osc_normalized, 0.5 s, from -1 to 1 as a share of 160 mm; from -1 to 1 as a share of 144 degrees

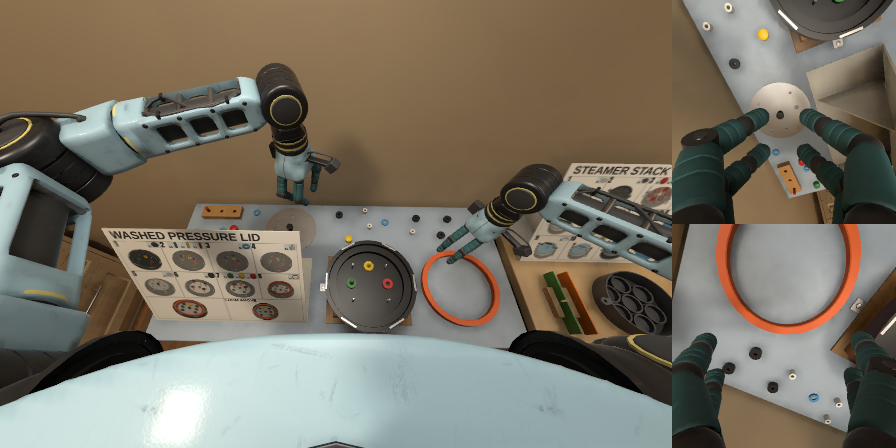R 364 -336 154, 0 0 -100, -48 88 0, 112, tips 19 -66 131, 19 66 131, -19 66 131, -19 -66 131. L 442 77 268, 0 -1 -100, -92 38 0, 25, tips 19 21 131, 19 -20 131, -19 -21 131, -19 20 131. Base. Head 0 60. Camera 120 -1 682, 49 0 -87, 0 -100 0

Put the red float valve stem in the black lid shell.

[0.000, 0.000, 0.000, 0.000, 0.000, 0.000, -1.00, 0.000, 0.000, 0.000, 0.000, 0.000, 0.000, 0.000, 0.000, 0.000, 0.000, 0.000, 0.000, 0.148, 0.609, -0.253, -0.002, 0.000, 0.098, 0.55, 0.000, 0.000, 0.000, 0.000, 0.000, 0.000, 0.000, 0.000, 0.000, 0.000, 0.000, 0.000, 0.000, 0.000, 0.000, 0.000, 0.000]
